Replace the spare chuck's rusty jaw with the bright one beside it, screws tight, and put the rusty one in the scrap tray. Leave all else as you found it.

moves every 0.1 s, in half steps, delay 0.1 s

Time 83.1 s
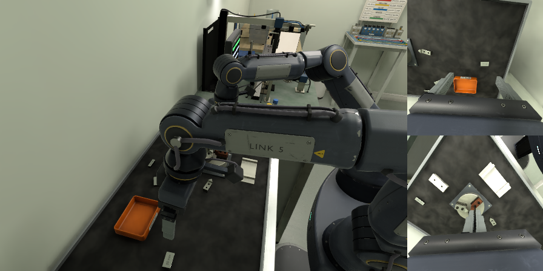C537 R516613396501600500572500431003e591557419 L488605322490599503473500404100e569536296

R502498500500388502500
R502498500500390502500
R502498500500390500500
R502500500500390500500
R502500500500386500500
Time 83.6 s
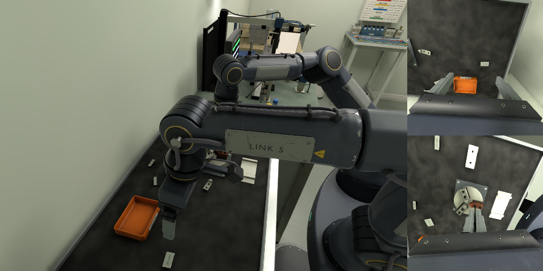C537 R516613396500600500597499525003e590560422 L488605322490599503473500404100e569536296

R502500500500386502500
R502502500498388500500e492520516
R502502500500390500500
R502502500500388500500
R502502500500396502500
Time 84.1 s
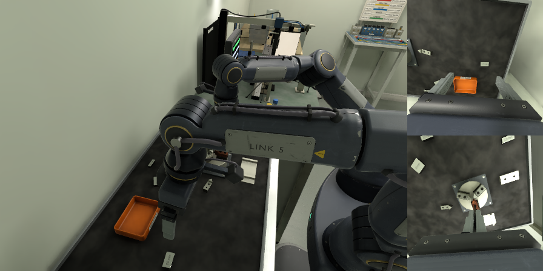C537 R516613396500600501528499596003e588563426 L488605322490599503473500404100e569536296

R502502500500434502500
R502502500500474500500
hold
hold
R502496500
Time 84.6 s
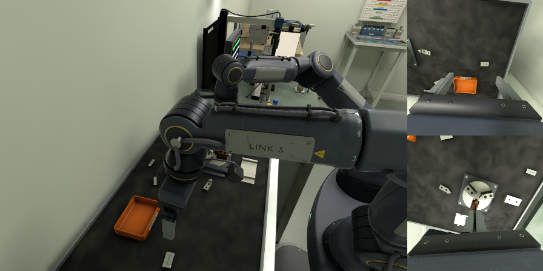C537 R516613396500600500489500599003e588564426 L488605321490599503473500404100e569536296

R504490501500508502500
R504488501500546502500
R504490501500588502500
R502496500500608500500
R502498500500610500500e500496492
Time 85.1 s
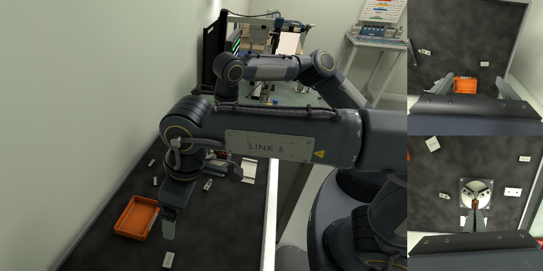C537 R516612396500600500531500595003e589562424 L488604322490599503473500404100e569536296

R504498501500612500500
R504500501500610500500
R504498499500610500500
R504498499500610500500
R504498501500612500500
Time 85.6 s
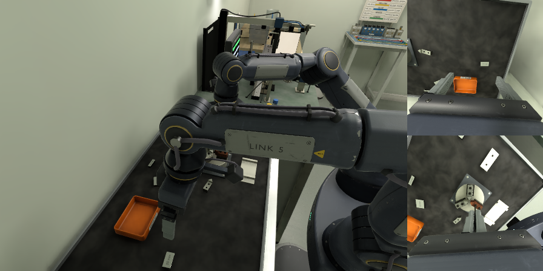C537 R516612396500600500599500514003e590559422 L488605321490599503473500404100e569536296

R504498501500612500500
R504498501500610500500
R504498501500610502500
R504498501500614502500
R504498501498612500500
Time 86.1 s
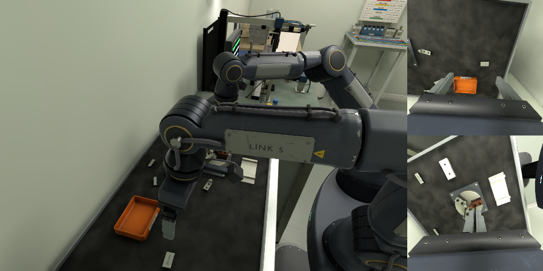C537 R516612396500600500570500429003e592556418 L488605321490599503473500404100e569536296

R502498500498610500500e499498489
R502498500500612500500
R504500499500614500500
R504498499500610500500
R502498500500610500500
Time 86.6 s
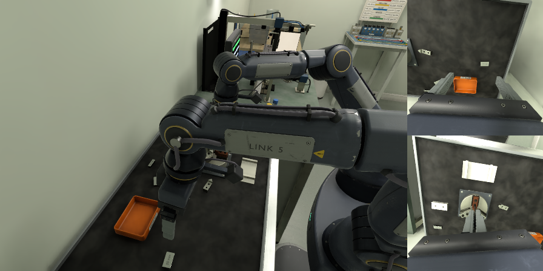C537 R516612396500600500476500403003e593554414 L488605321490599503473500404100e569536296

R502498500500612500500
R504500501500612500500
R504498501500608502500
R502498500500610502500
R502498500500614500500
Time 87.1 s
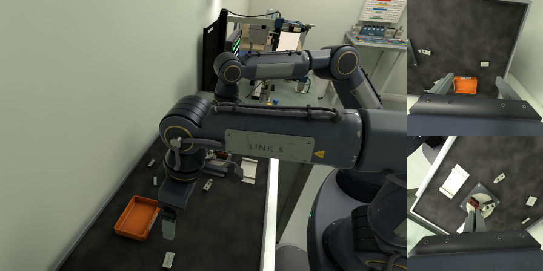C537 R516612396500600500405500469003e594552409 L488605322490599503473500404100e569536296

R502500500500614500500
R504502501500602500500e499500489
R504504501500566500500
R504506501
R502504499500504502500
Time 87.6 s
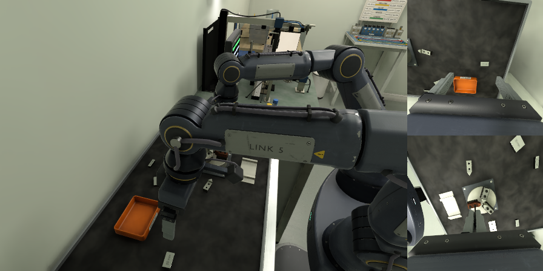C537 R516613396500600500412500548003e594551406 L488605322490599503473500404100e569536296

hold
hold
R502498500500500500500
hold
R502498500500476500500
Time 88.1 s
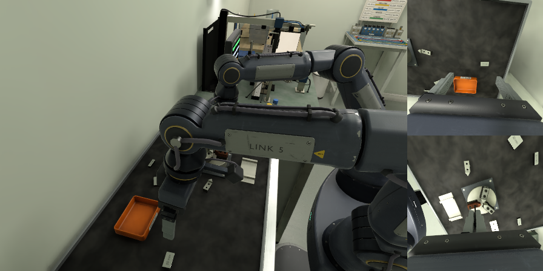C537 R516613396500600500412500548003e594552406 L488605322490599503473500404100e569536296

R504498501500432502500
R504498501500402502500
R502498500500392500500
R502498500500390500500
R502498500500390500500
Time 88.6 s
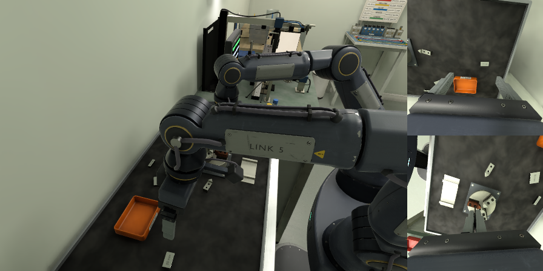C537 R516613396500600500405500469003e593552410 L488605322490599503473500404100e569536296

R504498501500390502500
R502498500500392500500
R502498500500388500500
R502498500500390500500
R502498500498390501500
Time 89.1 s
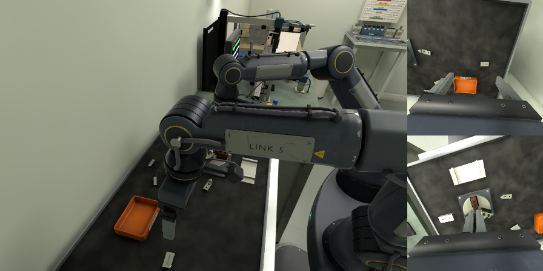C537 R516613396500600501476501403003e592554414 L488605322490599503473500404100e569536296

R502498500498388501500
R502498500500392502500e492512523
R502498500500390502500
R502498500500388502500
R502498500500390502500
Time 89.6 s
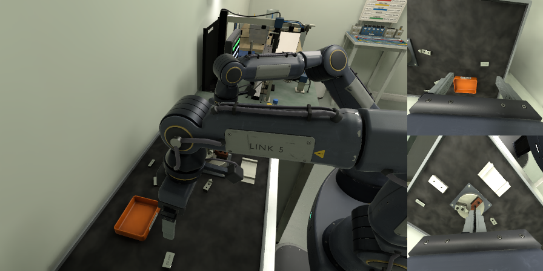C537 R516613396500600500569500428003e591557419 L488605322490599503473500404100e569536296

R502498500500390502500
R502498500500392500500
R502500500500390500500
R502500500500390502500
R502502500500390502500
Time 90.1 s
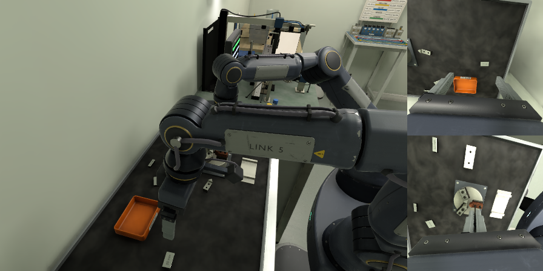C537 R516613396500600500598500521003e590559422 L488605321490599503473500404100e569536296

R502502500500390500500
R502502500500390500500e490520516
R502502500500390500500
R504502501500414500500
R504502501500454500500
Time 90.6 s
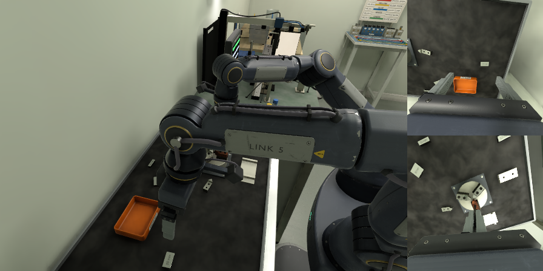C537 R516613396500600500541500591003e588563425 L488605322490599503473500404100e569536296

hold
hold
hold
R502490500 L502498500500500500460
R505478505 L506500508500500500460
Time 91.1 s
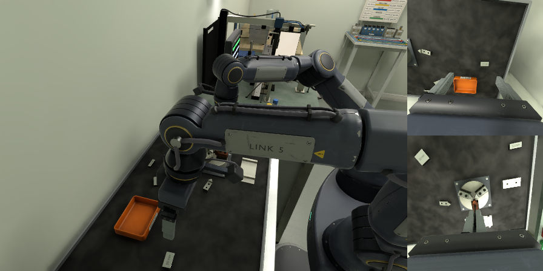C537 R516613396500600500535500594003e588563425 L488605322490599503473500404100e569536296

R517474531 L520506542499500498460
R528482559500502500500 L535514579
R533488574 L543518600499500498460
R533488574498502500500 L543520600499500496460
R535486573 L544522602499500496463
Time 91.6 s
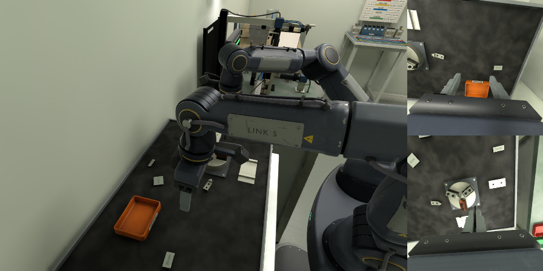C537 R522608410500600500536500593003e596559434 L496609341493600502473500404060e567536300

R534488575500502500500 L543520600499500496500
R534488575 L545520600499500496500
R533488572500502500500 L543520600499500496500
R533488572 L543520600
R533488574500502500500 L542520602501500496500
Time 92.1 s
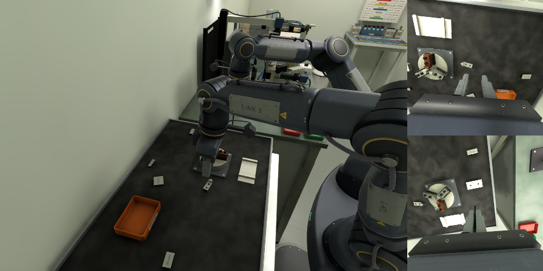C537 R530605429500600500537501593003e607556444 L506615367496600501473500404030e560538310

R534488575e531500531 L543520600501500496500
R533488572e530502528 L541520597499500496500
R533488572502502500500e529500524 L541520597
R531490566 L539518590499500498500
R520492542 L528512559500502498500
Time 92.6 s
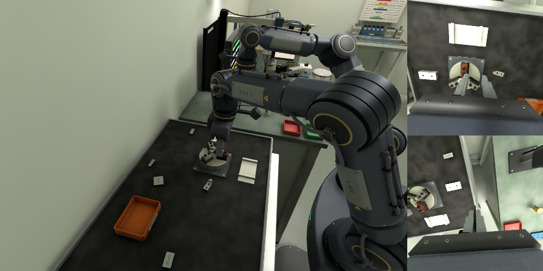C537 R538603449500600500539500592003e616555451 L517620393499600499473499404030e554542327

R509496515
R500498498500500498500
hold
hold
R502500499
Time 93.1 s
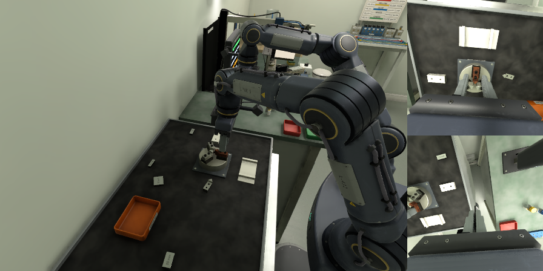C537 R539603451500600500539500592003e616555451 L518621396500600500472500404030e554542329

hold
hold
L499500496
hold
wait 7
L500518498
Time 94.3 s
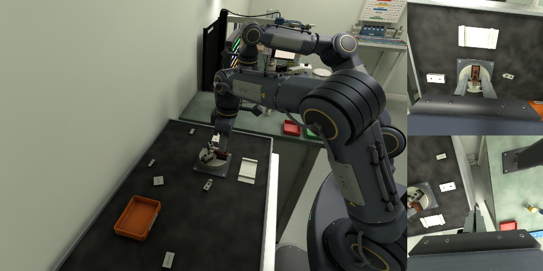C537 R539603451500600500539500592003e616555451 L518621396500600500472500404030e554542328

L500536498
L500538498
L500528498
hold
L502504499
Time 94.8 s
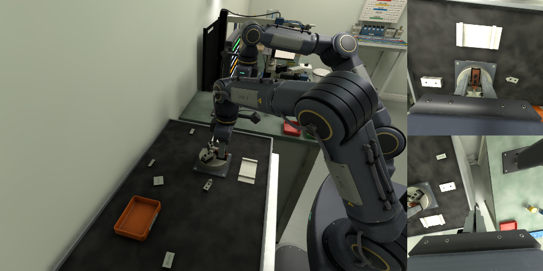C537 R539603451500600500539500592003e616555451 L518628396500600500472500404030e552544330

hold
hold
L500498498500500500470
hold
hold
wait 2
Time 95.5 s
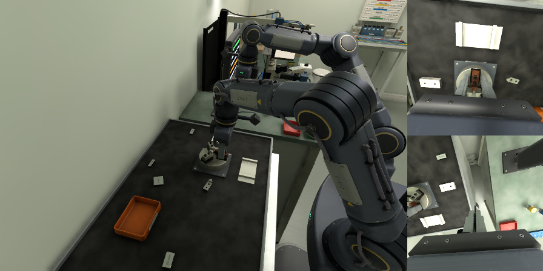C537 R539603451500600500539500592003e616555451 L518629395500600500472500404016e552544330

hold
L502498499
L502492499
L502488499
L500488498
hold
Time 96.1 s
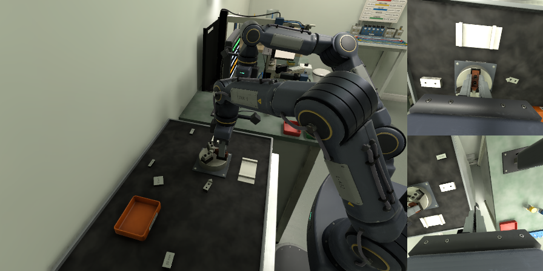C537 R539603451500600500539500592003e616555451 L518627395500600500472500404016e553543329

hold
hold
L497476495
L489454487
L464456462
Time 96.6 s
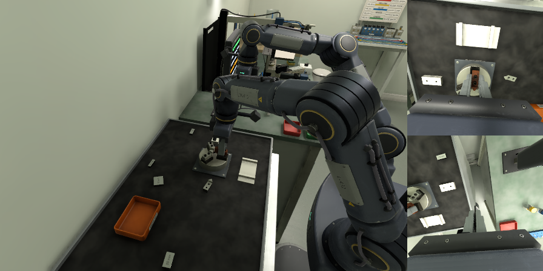C537 R539603451500600500539500592003e616555451 L516622394500600500473500404016e553543328

L438474437
L422488424
L419496421
L418500419
L419500419
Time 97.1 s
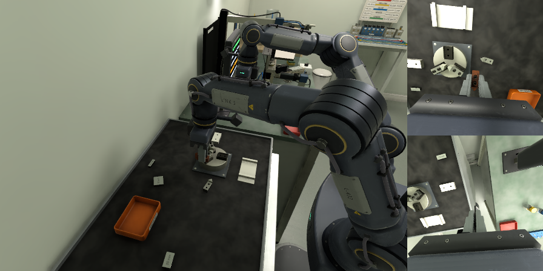C537 R538603451500600500539500592003e616555451 L497619376500600500472500404016e550544320

L418500419
L419500421
L418500419
L419500421
L423508422
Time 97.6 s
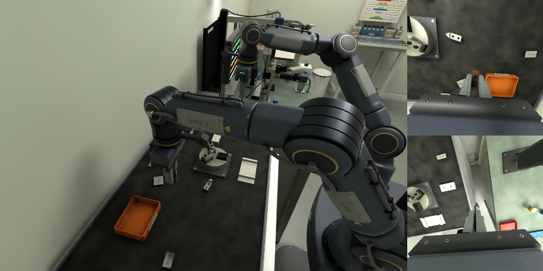C537 R538603451500600500539500592003e616555451 L475620355500600500472500404016e542550316

L428518428
L434530436
L442536444
L467524467
hold
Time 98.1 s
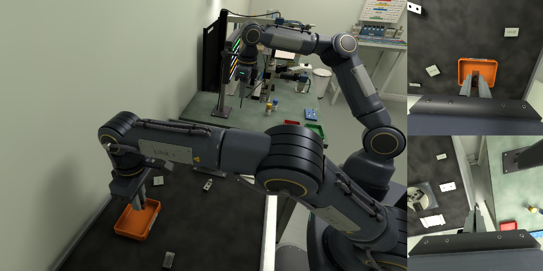C537 R538603451500600500539500592003e616555451 L458627339500600500472500404016e533560314

hold
L504496501
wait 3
L504498501
hold
hold
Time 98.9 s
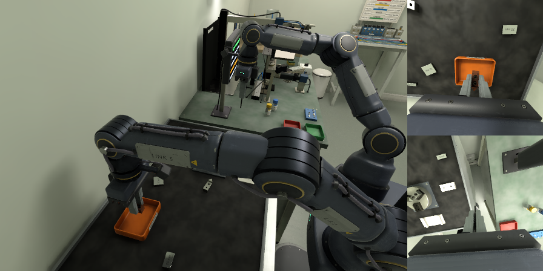C537 R538603451500600500539500592003e616555451 L459627339500600500472500404016e533560314

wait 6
L501522502
L501546502
L504552501
L502540499
L502524500
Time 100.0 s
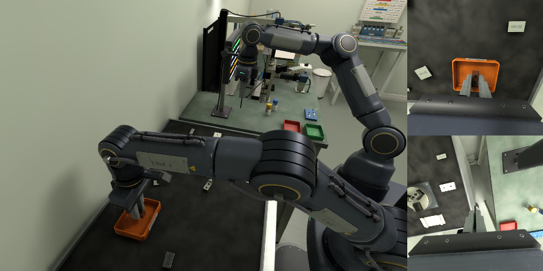C537 R538603451500600500539500592003e616555451 L459636340500600500472500404016e531562314

L504516501
L504506501
hold
hold
L502500500500500500516
hold
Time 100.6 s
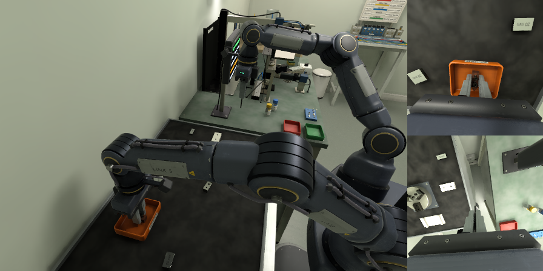C537 R539603451500600500539500592003e616555451 L459639340500600500472500404016e531562314

hold
hold
L502498499
hold
L504484501
L507460504
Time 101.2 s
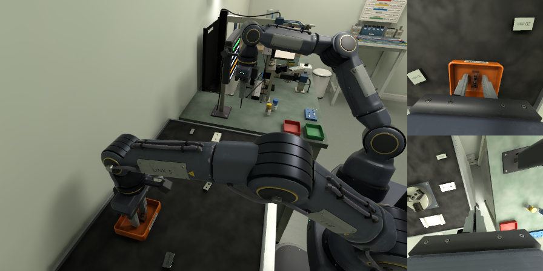C537 R538603451500600500539500592003e616555451 L459637340500600500472500404032e531562314

L525446515500520500500e517478492
L554454530500558500500
L579470545500588500500
L589482554500598500500
L595488557500602500500
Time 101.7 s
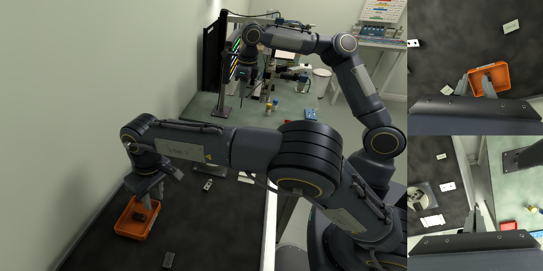C537 R539603451500600500539500592003e616555451 L473629349500600500426500433032e540552310

L595494555500600500500
L593496555500600500500
L591498554500598500500
L589502554500596498500
L584506550500588498500
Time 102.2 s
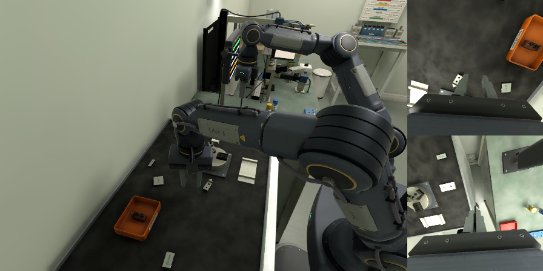C537 R539603451500600500539500592003e616555451 L497628364500600500401500517032e548546308

L567504538500566500500
L532502519500532500500
hold
L500500498
hold
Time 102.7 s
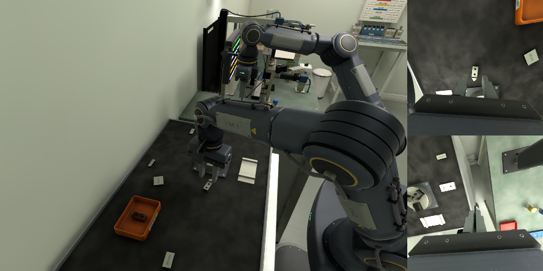C537 R538603451500600500539500592003e616555451 L505629369500600500411500546032e548545308

L502498499
hold
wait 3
L502522499500502500500
L502546499
L502552499500502500500
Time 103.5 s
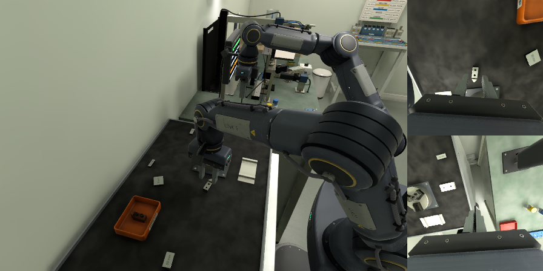C537 R539603451500600500539500592003e616555451 L505634369501600500411500546032e547546309

L502538500
L502522499
L502508499
hold
hold
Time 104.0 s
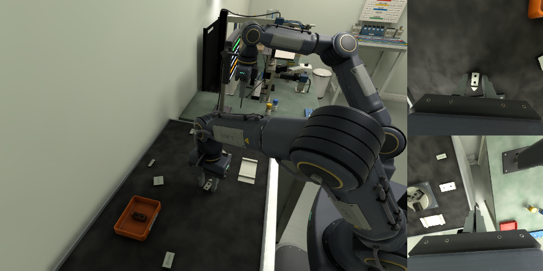C537 R539603451500600500539500592003e616555451 L505640369500600500412500547032e545547310

L502498500500500500468
hold
hold
hold
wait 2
L502494499
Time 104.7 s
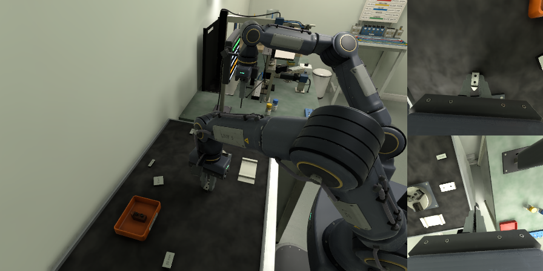C537 R539603451500600500539500592003e616555451 L505640369500600500412500547016e545547310

L502478500
L503460503500494500500
L507448514500462500500e514490503
L512442524500428500500e515488512
L517440531500406500500
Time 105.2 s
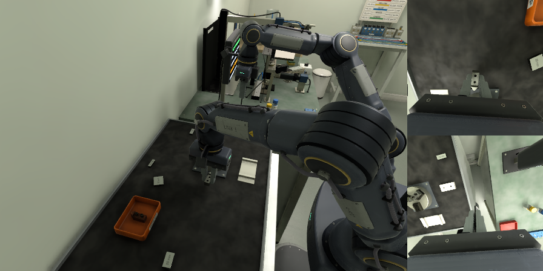C537 R538603451500600500539500592003e616555451 L506630372500600500402500522016e548545310

L520444536500400500500
L524458543500402500500
L526472552500402500500
L530486559500400500500
L530496561500402500500
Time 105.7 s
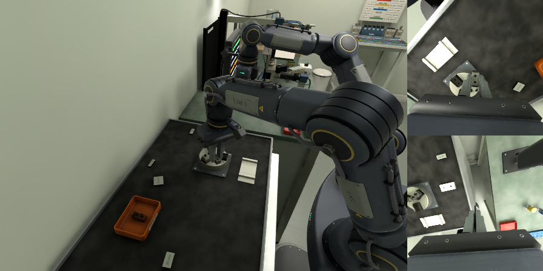C537 R539603451500600500539500592003e616555451 L512620384500600500423500436016e552542319

L530502561500404500500
L529508557500412500500
L520518536502442500500
L507526512
L500518498
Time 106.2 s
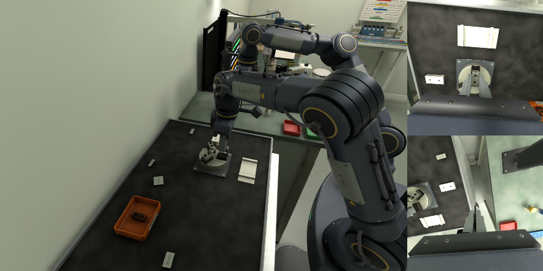C537 R539603451500600500539500592003e616555451 L518624396500600500473500404016e554543329

L501506496
L502498499500500500500
L502498499
hold
hold
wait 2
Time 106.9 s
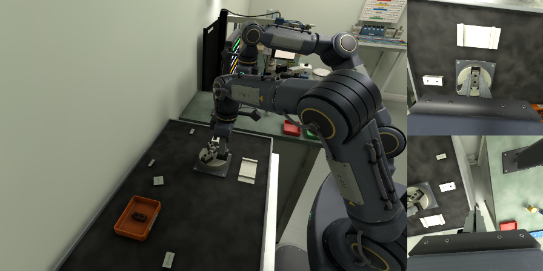C537 R539603451500600500539500592003e616555451 L518625395500600500473500404016e553543329

hold
L500506498
L500514498
L500516498
L502510499
L502506499
L502506499
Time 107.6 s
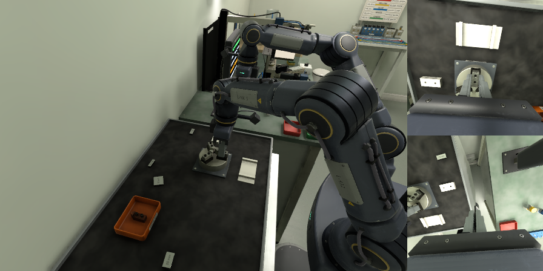C537 R539603451500600500539500592003e616555451 L517628396500600500473500404016e553543330

hold
L500500498
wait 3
L502500499500500500515
L502500499500500500508
hold
hold
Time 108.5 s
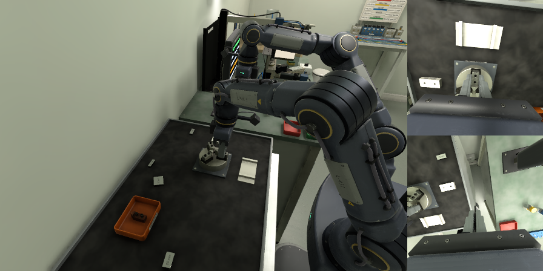C537 R539603451500600500539500592003e616555451 L517629395500600500473500404018e552543330

hold
hold
L500496498
L495480495
L487466484
L466466462
